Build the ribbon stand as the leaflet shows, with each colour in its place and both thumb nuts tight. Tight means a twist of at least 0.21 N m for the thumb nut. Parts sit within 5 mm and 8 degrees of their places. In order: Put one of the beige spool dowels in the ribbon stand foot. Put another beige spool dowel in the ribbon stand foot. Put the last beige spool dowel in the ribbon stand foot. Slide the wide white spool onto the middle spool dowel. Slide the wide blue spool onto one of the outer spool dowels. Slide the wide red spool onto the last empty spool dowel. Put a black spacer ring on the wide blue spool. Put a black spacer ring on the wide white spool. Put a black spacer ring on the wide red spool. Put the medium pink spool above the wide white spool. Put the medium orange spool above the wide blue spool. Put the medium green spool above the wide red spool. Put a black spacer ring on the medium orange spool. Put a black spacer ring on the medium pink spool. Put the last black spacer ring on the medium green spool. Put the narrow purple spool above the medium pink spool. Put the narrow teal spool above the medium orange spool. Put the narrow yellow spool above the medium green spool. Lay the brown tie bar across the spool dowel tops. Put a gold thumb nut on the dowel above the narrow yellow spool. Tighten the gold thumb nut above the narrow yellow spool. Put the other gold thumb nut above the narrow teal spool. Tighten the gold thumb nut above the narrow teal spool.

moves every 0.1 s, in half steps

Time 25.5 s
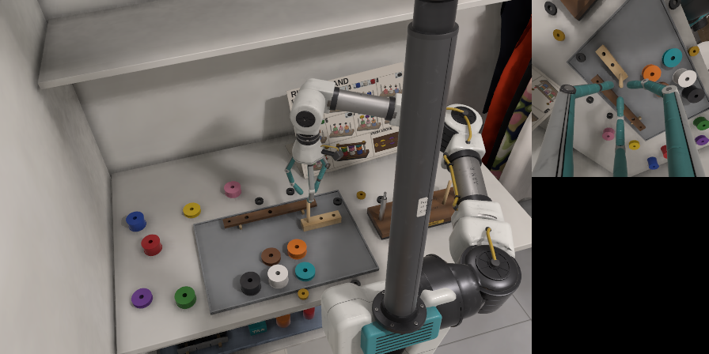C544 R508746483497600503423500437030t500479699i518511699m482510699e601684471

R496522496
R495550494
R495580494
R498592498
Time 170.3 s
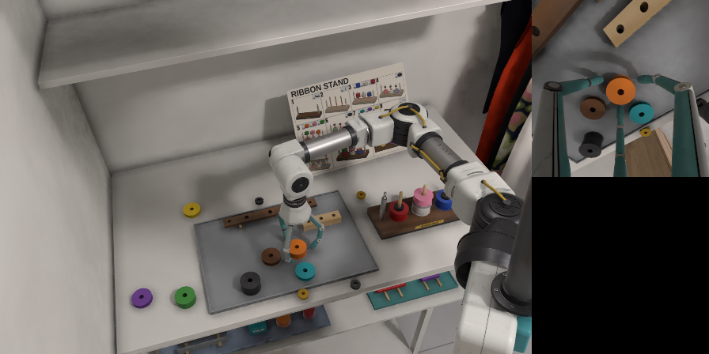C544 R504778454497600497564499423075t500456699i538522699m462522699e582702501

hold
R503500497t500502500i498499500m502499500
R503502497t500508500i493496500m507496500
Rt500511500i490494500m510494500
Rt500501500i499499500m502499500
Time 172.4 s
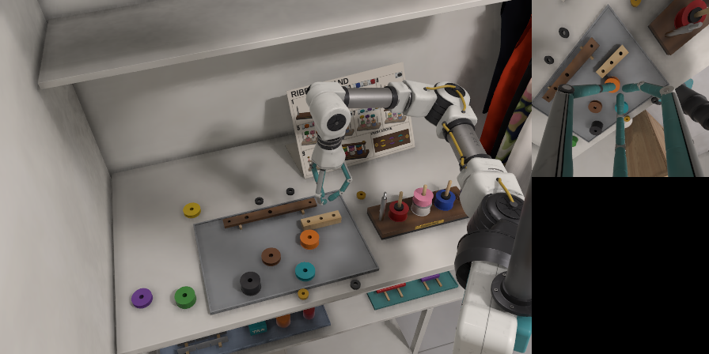C544 R527743469496600497557500418028t500476698i516510697m483509697e606691505

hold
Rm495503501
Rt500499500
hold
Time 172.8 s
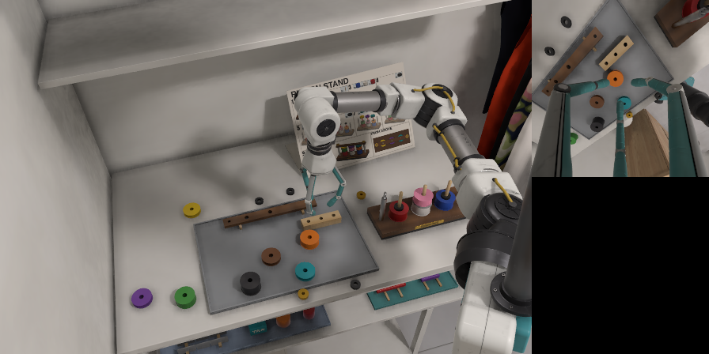C544 R519743464497600498559500419048t500469700i526515700m473515699e599691504

hold
R494524497500496500500
R484554493500492500500
R477590489500486500500e492524500
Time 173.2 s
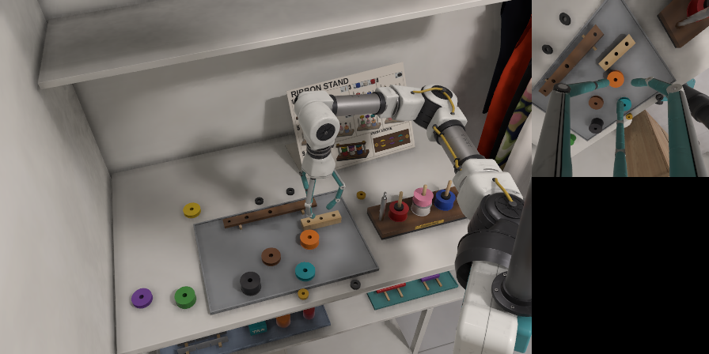C544 R518748464497600497561500420049t500469700i526515700m473515699e598692505

R470614488500482500500t500499500i501501500m499501500e484532499
R473614488500482500500t500494500i506504500m494504500e484536499
R477600489500484500500t500488500i510506500m490506500
R484570490t500489500i510506500m490506500
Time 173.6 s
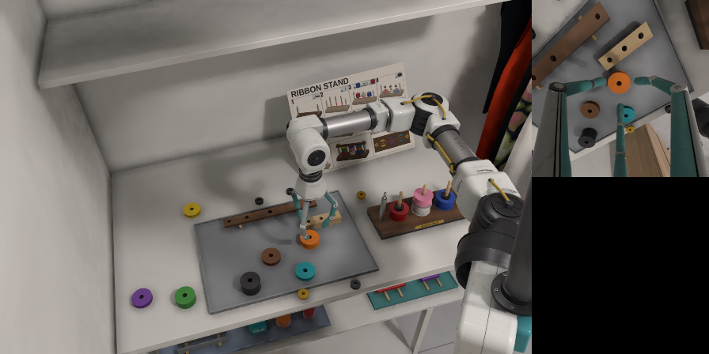C544 R514766462498600497568499427067t500460700i534520700m466520699e595697504

R490542493
R496520493
R498508496t500499500
R500504497
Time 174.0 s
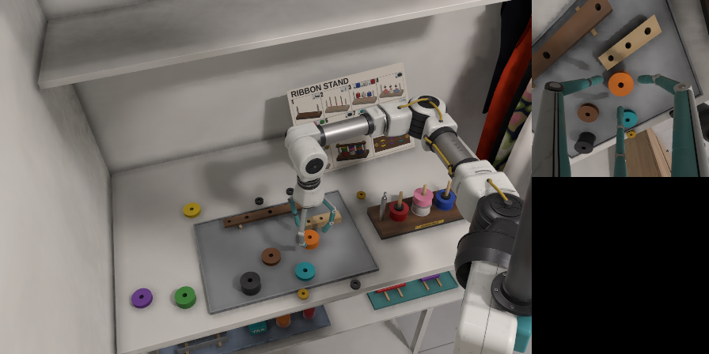C544 R513770462497600497569499428075t500456700i538522700m462522699e594699504

hold
R500500497
hold
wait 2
R504510498
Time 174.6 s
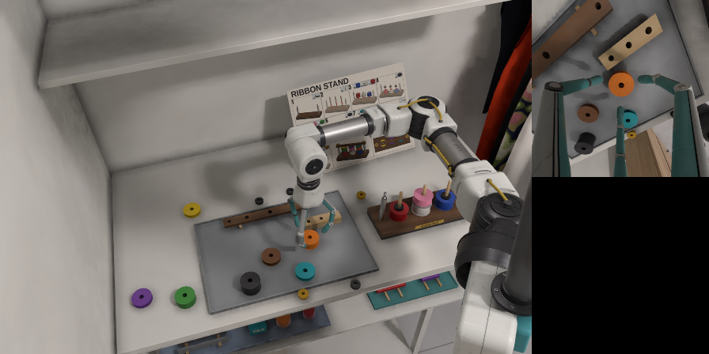C544 R513771462497600497569499427076t500456700i538522700m462522699e594700504

R506522500
R506532500
R503534500
R501528499
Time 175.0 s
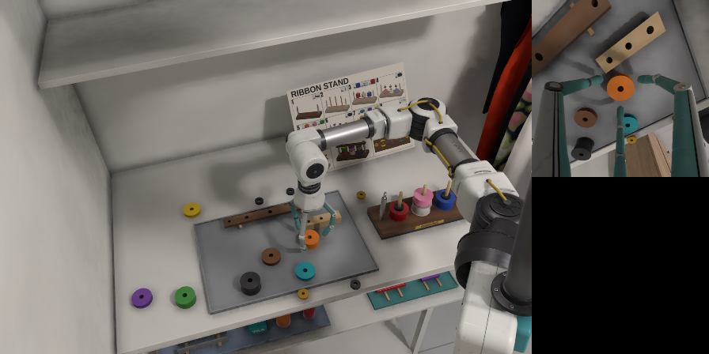C544 R514775462497600497569500428076t500456700i538522700m462522699e595701504

R501520499
hold
hold
hold
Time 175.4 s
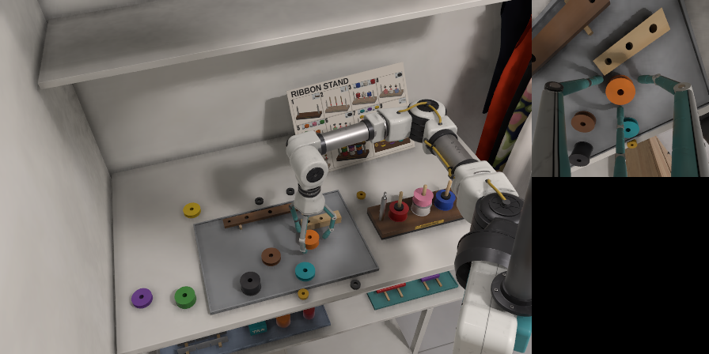C544 R514778462497600497569499427076t500456700i538522700m462522699e595702504

hold
R501498499t500506500i495497500m505497500
R503500500t500511500i490494500m510495500
R504500501t500512500i490494500m510494500
Rt500504499i495497499m505497499
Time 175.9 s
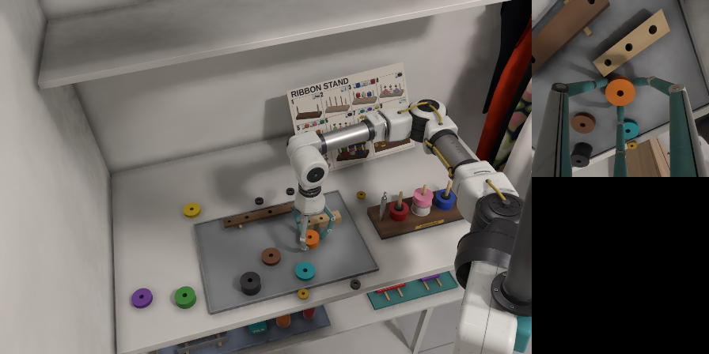C544 R514778462497600497569500427055t500466700i529517700m470517699e595702504

Rt500511498i486492497m514492497
R500496497t500519495i477487493m524486493
R500490497t500523494i472484491m528484491
R500478497t500521494i474485491m526484491
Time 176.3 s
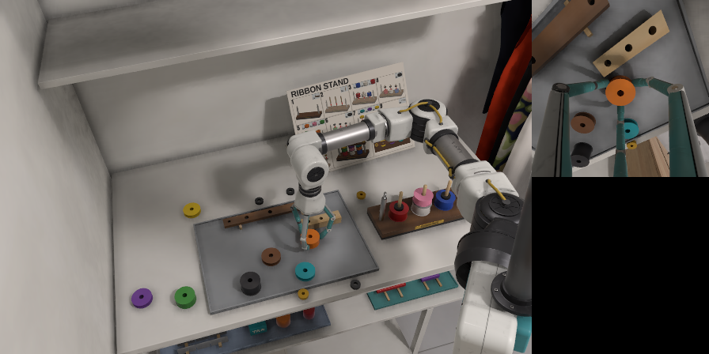C544 R514778463497600497569499427049t500470698i527515699m473516699e595702504

R500450497t500518495i476486492m524485492
R503420497501502501500t500517496i477487493m522486493
R501390496501506501500t500516497i478487494m521486494
R503370497500510500500t500515497i479488494e500454500
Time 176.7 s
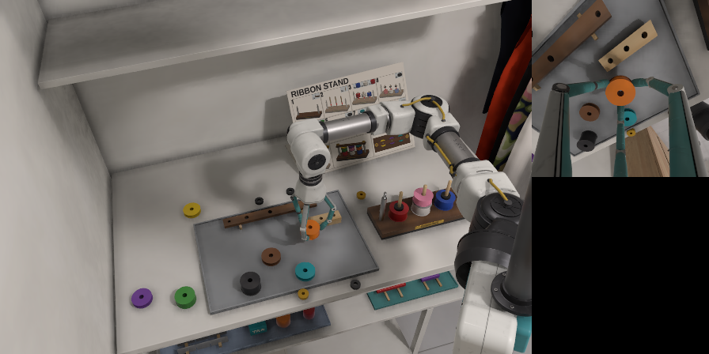C544 R514765463496600497567500426049t500470699i526516699m473516699e596699504

R511362503501510499500m520487494e506448500
R529366514501512499500i480489494m520488494
R561396531501510499500t500515496i481489494
R592432549499512499500t500514497
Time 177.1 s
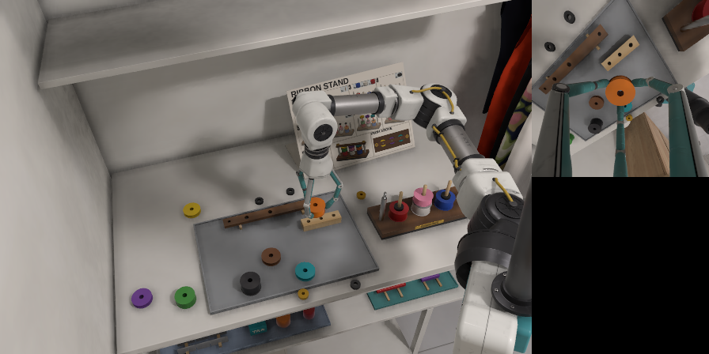C544 R519745466496600498563501422049t500470699i526516699m473516699e598691504

R613462564499512499500m519488495
R622478572500512500500
R625486572500510500500
R627492570501510499500
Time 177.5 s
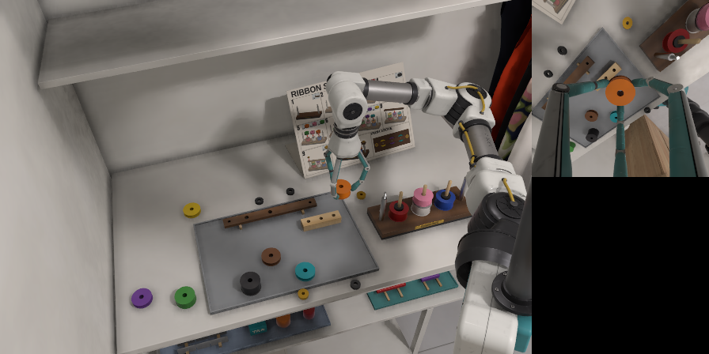C544 R539742478496600497557500418049t500470699i526516699m473516699e620692505

R627492564500510497500
R630492555501512499500
R632490538501512499500
R639490520501512499500
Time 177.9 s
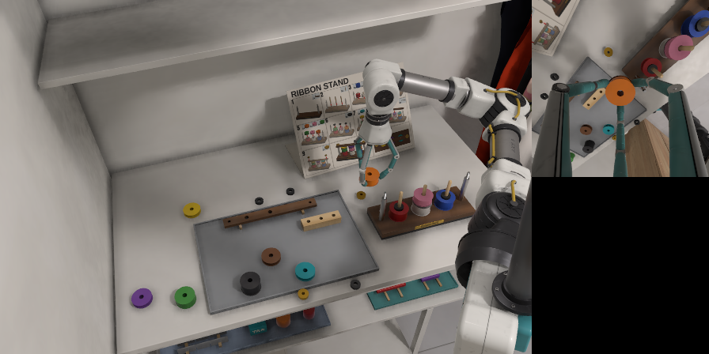C544 R560741488496600498552500415049t500470699i526516699m473516699e643695500

R641490500501510499500e635524438
R644490486499510499500
R644492477499510499500e635518411
R644492477499512499500e638498394
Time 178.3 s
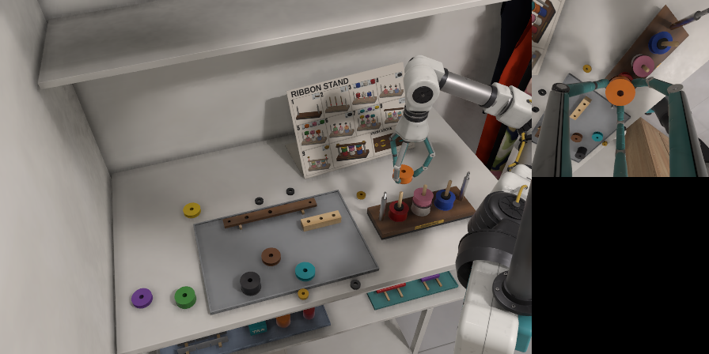C544 R583740486496600498547500412049t500470699i526516699m473516699e665699488

R644494477500512497500e639476375
R638494477500512497500e631456360
R618500481e612448363
R593506484500506500500e582452379
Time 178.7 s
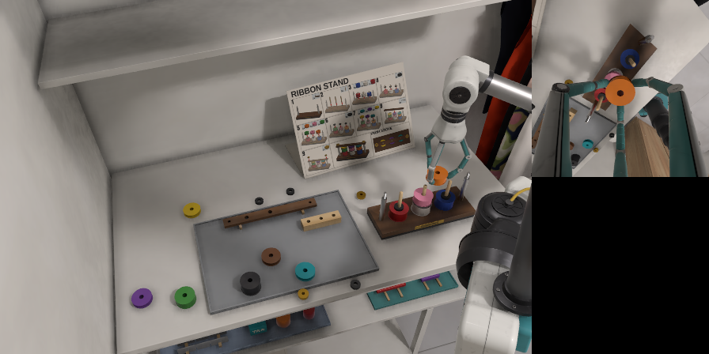C544 R603740484496600498542500409049t500470699i526516699m473516699e687693467

R559508490e552462414
R534510494e527470446
R514508497e514472469
Re507476481
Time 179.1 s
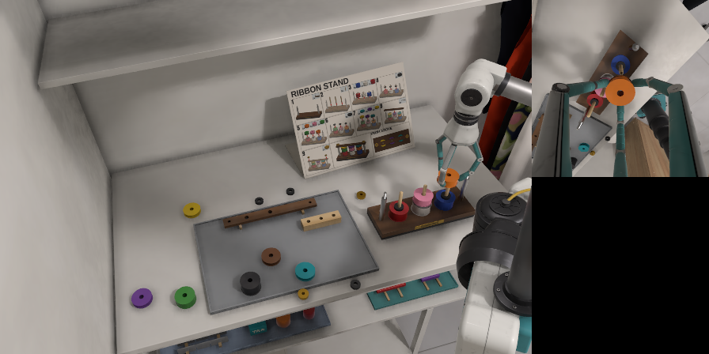C544 R611742483496600498541500409049t500470699i526516699m473516699e694687456

R501502499501500499500
hold
hold
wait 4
R497496497
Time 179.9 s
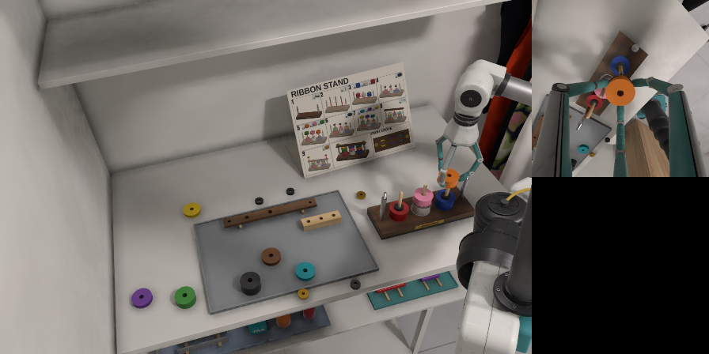C544 R611742483497600499540500409049t500470699i526516699m473516699e694685455

hold
Ri482489495m520489494
hold
hold
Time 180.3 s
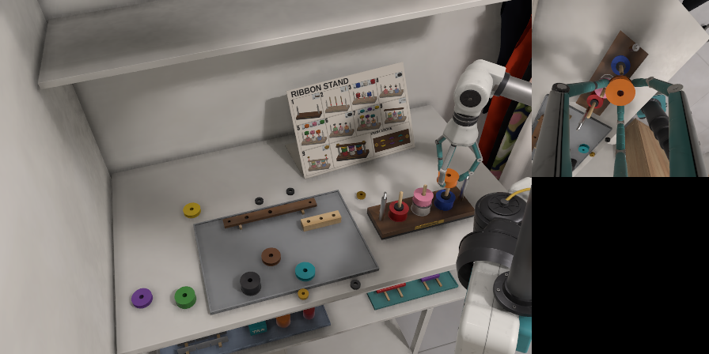C544 R611742483497600499540500409049t500470699i526516699m473516699e694685455

R509498508
R517498517
R525500524
R524504521
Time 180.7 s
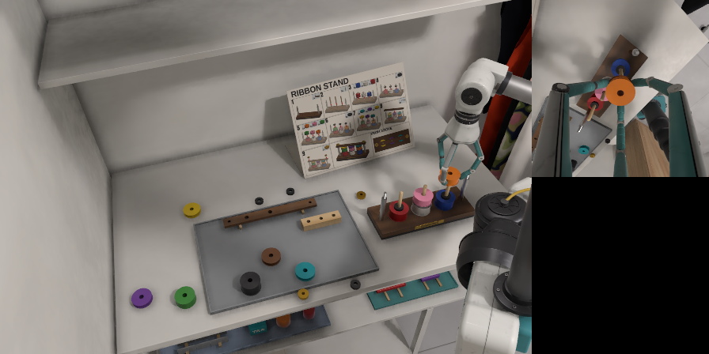C544 R613742485497600498541500409049t500470699i527516699m473516699e694685454

R519510515
R511516508
R504520504
R501522501
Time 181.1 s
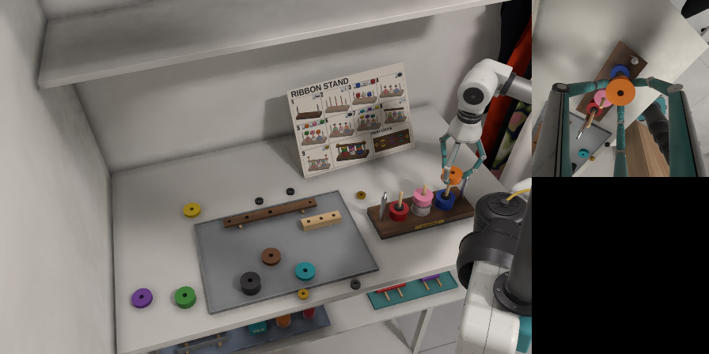C544 R615745488496600498540500409049t500470699i527516699m473516699e695685452

R500520500
R499516499
hold
hold
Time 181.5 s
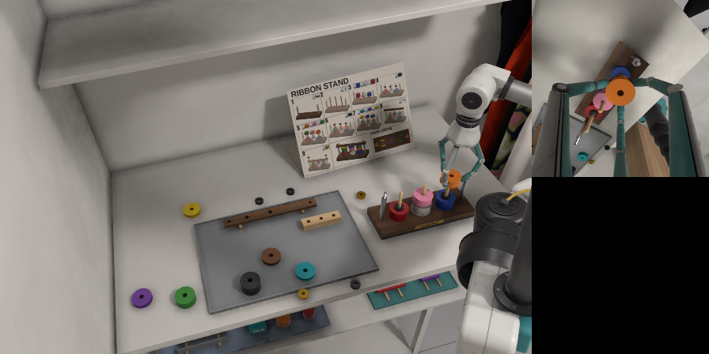C544 R615748488497600499540500409049t500470699i527516699m473516699e695686452

hold
R500498497
Ri481489494m519487494
hold
R500506497
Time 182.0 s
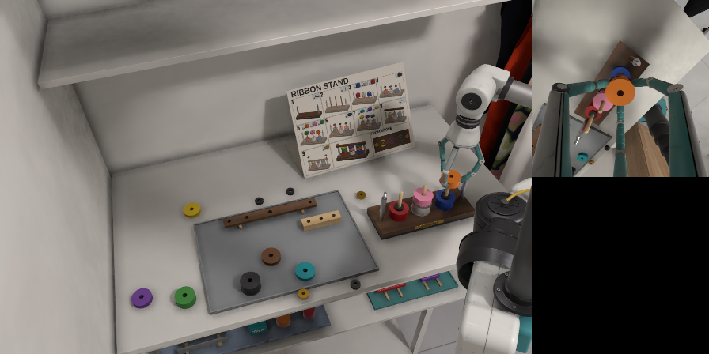C544 R615748488497600499540500409049t500469699i526516699m473516699e695686452

R500522500
R500540500e504516498
R499558501
R499562499
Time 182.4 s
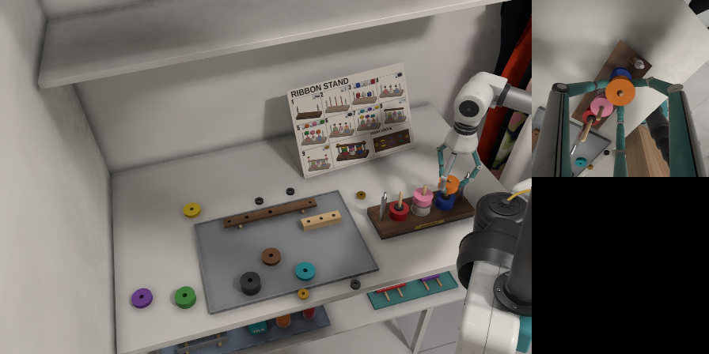C544 R615754488497600498540500409049t500469699i526516699m473516699e696687452

R500556500
R500542497t500507499i490495498m510494498
R500524497t500500501i499500500m499500500
R500512497t500499500i501500500
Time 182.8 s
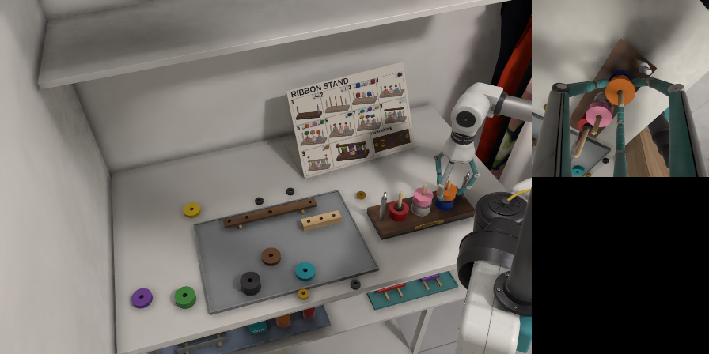C544 R615762489497600498540500409051t500468699i527516699m473516699e696688452

Rt500499500i501501500m498501500
Rt500498499i501501500m498501500
Rt500498500i502501500m498501500
Rt500493500i507504500m494503500
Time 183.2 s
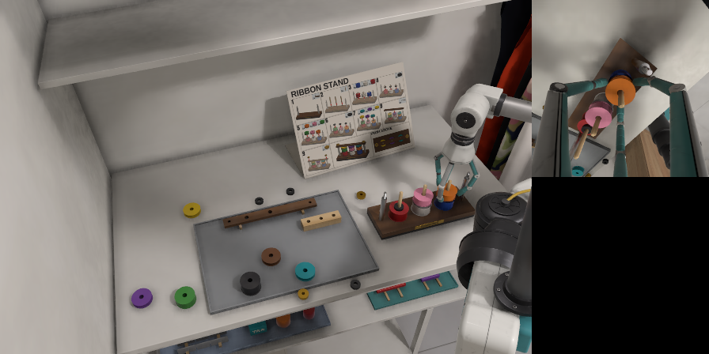C544 R615763489497600499541500409057t500465699i530517699m470518699e696688451

hold
Rt500495500
hold
R499496499
R499492499
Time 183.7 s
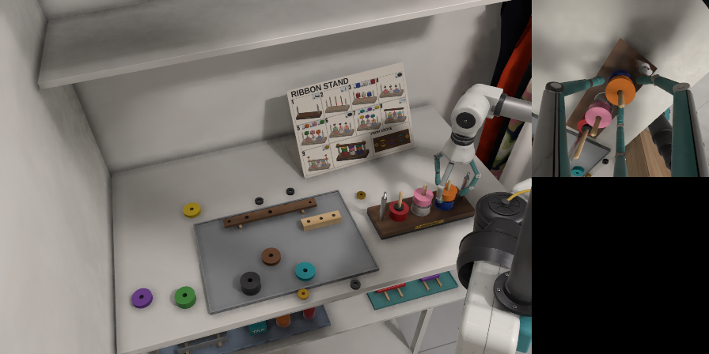C544 R615763489497600499540500409069t500459699i535521699m465520699e696688451

R500478497
R500450497e500500500
R500418497e497496503
R497388497e493490510
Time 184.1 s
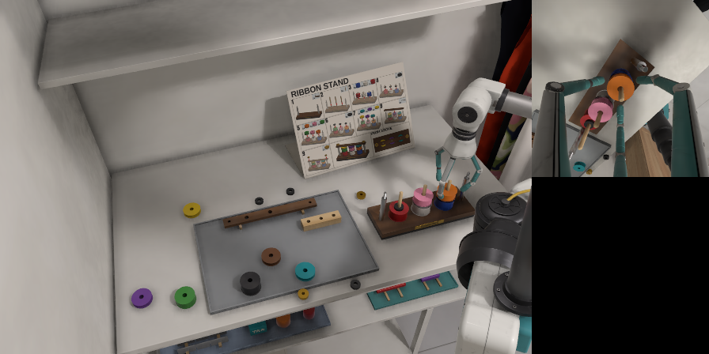C544 R615757489496600499540500409069t500459699i536521699m465520699e696687451

R487378499500496500500e486472520
R462382499500490500500e470448540
R431408503500482500500e452428559
R397450506499478499500e434442586
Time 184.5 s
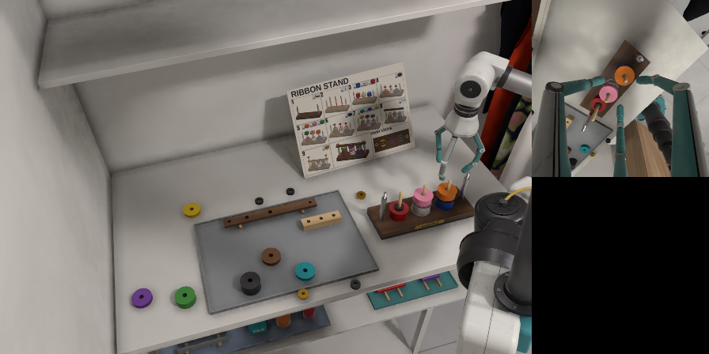C544 R611738489496600499544501410069t500459699i536521699m465520699e692680457

R374488510497476500500
R364512511499476501500
R362520511499476501500t500497500i503501500m496502500
R363522510501476501500
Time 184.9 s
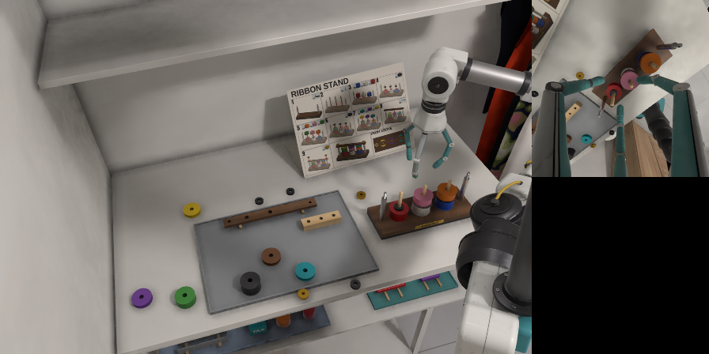C544 R593737491497600497555499416069t500459699i536521699m465520699e677678476

R363522507501476501500
R363522504501476501500
R366522496501476501500
R367522483501476501500
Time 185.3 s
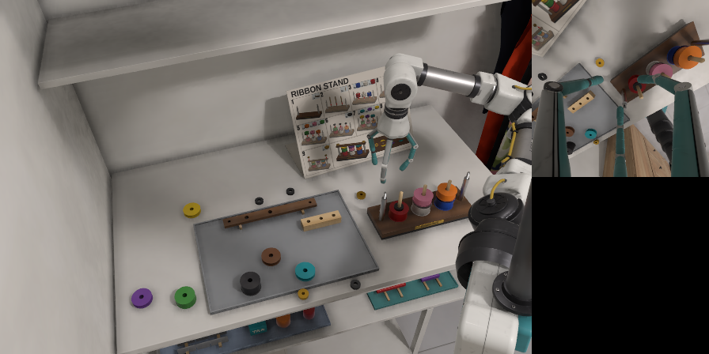C544 R569742492497600497567499426075t500456699i538522699m461522699e654691494

R371520467501476501500e353590561
R376520450501476501500e359578545
R381520436500476500500e359558531
R383520429500476500500e370536522
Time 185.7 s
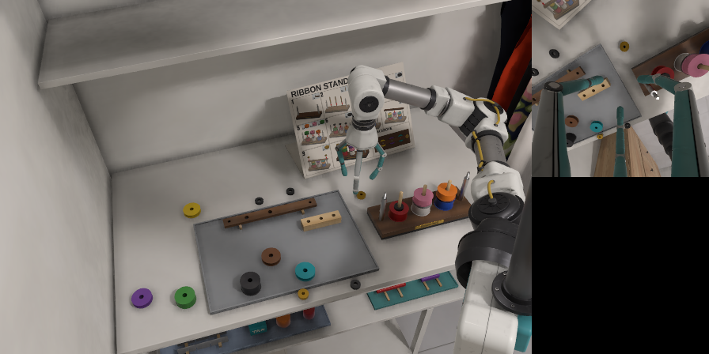C544 R548746486498600496577500436075t500456699i538522699m461522699e629705503

R381520427501476501500e376512514
R384520427501476501500e384492508
R384520427501478501500e391478504
R387524427501482501500e391474498
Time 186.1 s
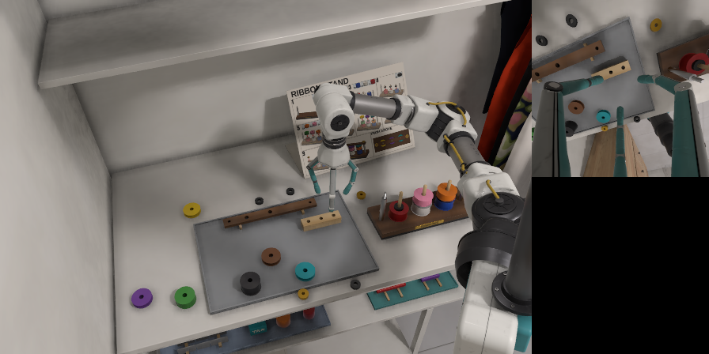C544 R530750474498600496585499447075t500456699i538522699m461522699e607705505

R397528434501486501500e399486492
R418534447
R444532463
R473522479
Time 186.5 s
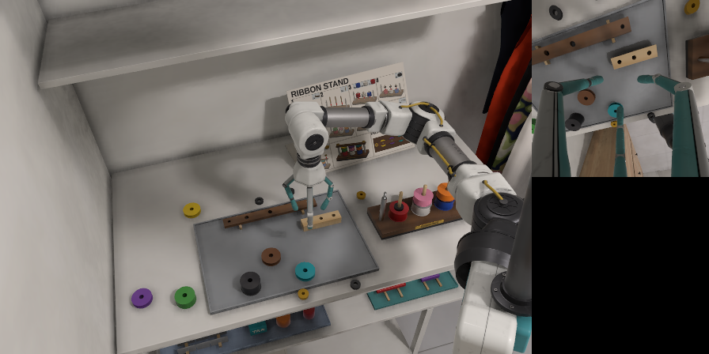C544 R515755465499600497588500452075t500456699i538522699m461522699e592704504

R490510490499500501500
hold
hold
hold
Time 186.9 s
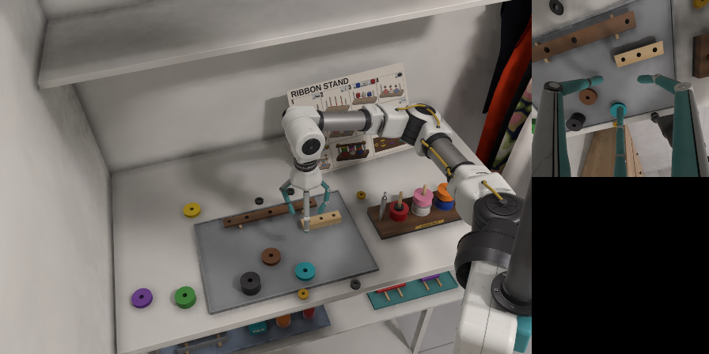C544 R513757464498600496588500452075t500456699i538522699m461522699e591705503

B500500503
B500500516
B499500534
B499500548
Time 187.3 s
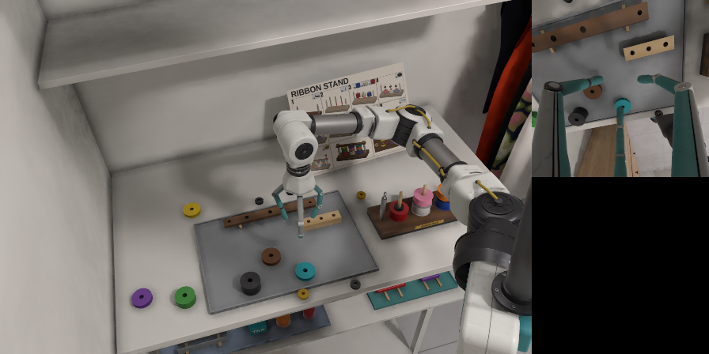C544 R507757459498600496591500458075t500456699i538522699m461522699e584705503

B499500552
B499500546
B499500531
hold
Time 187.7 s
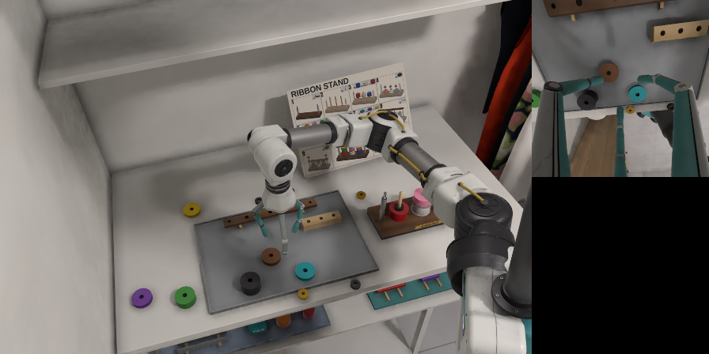C544 R496757447499600496595500469075t500456699i538522699m461522699e566705499

hold
hold
hold
hold
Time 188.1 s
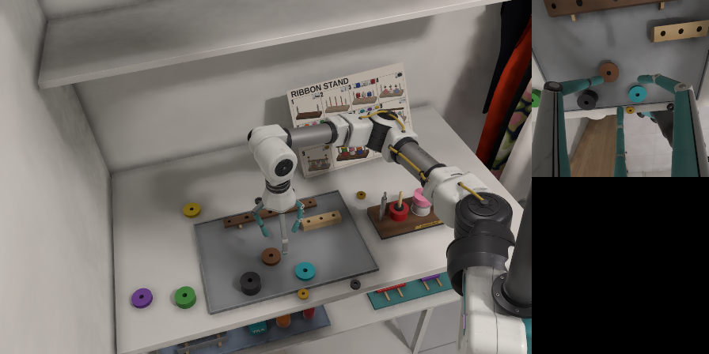C544 R496757447499600496595500469075t500456699i538522699m461522699e566705499

R471504484500496500500
R440512472500492500500
R405522458500484500500
R388526451500480500500
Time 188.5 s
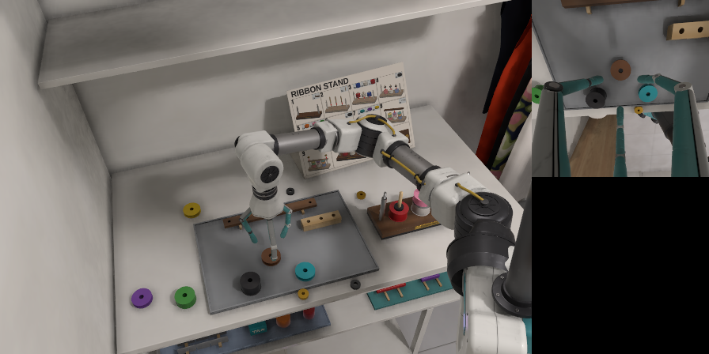C544 R489759444500600496596499472075t500456699i538522699m461522699e558706496

R378528445501476502500
R376528444501474502500
R373528444501474502500
R376530444501474502500
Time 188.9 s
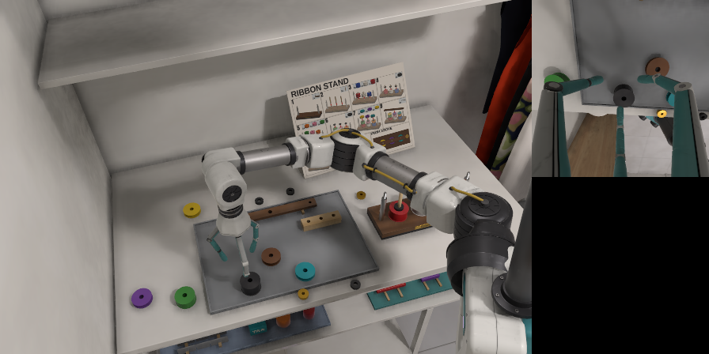C544 R466764435501600495599498488075t500456699i538522699m461522699e540707484

R374530446502474503500
R377528446502474503500
R377526446501474504500
R381524448500476503500
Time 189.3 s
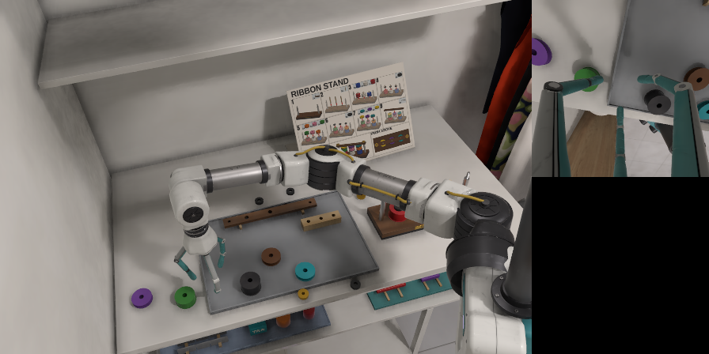C544 R446769427502600496600498503075t500456699i538522699m461522699e525707468

R395522455500480503500
R417516464
R445510476502494503500
R468504486
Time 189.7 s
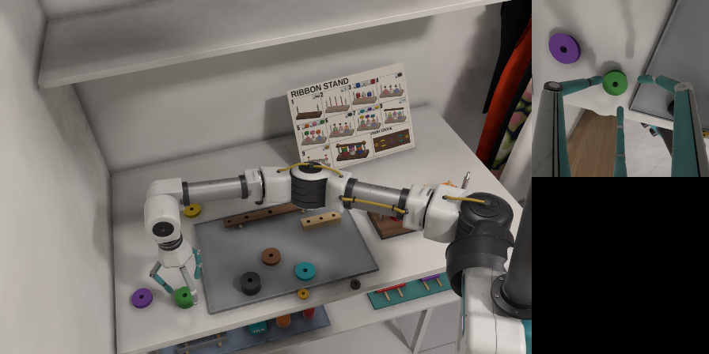C544 R433772421502600496599498510075t500456699i538522699m461522699e514705451

R485502493
R492500496
hold
hold
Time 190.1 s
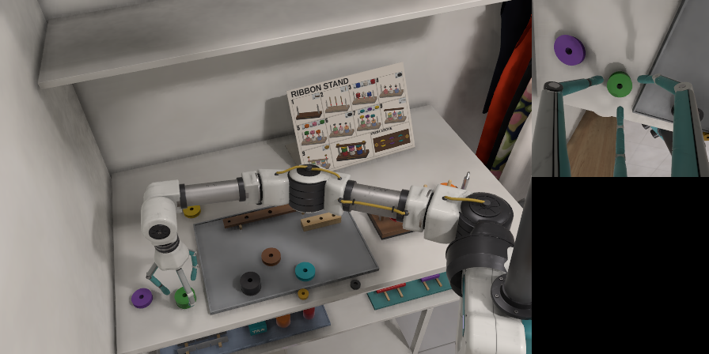C544 R431773421501600496599499510075t500456699i538522699m461522699e513704449

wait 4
R503498498
hold
hold
R502510496
R502522496
